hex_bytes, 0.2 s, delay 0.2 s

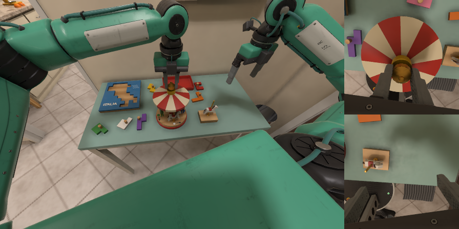R 277 279 391, 0 100 0, 93 0 37, 110. L -4 300 368, -1 100 0, 100 1 3, 28. Camera 518, 0 81 59, 100 0 0

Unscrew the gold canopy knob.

8008008008008008000007F9807803800800800992
